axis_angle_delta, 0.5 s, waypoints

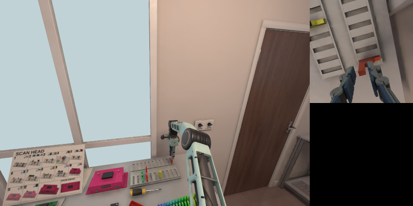R 676 -155 103, -1 0 -100, 100 0 -1, 27. Base. Camera 12 117 756, 94 -18 -28, -19 -98 0

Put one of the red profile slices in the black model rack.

position: 0.0 -0.1 -0.8; rotation: -0.15 -0.99 -0.03 0.3
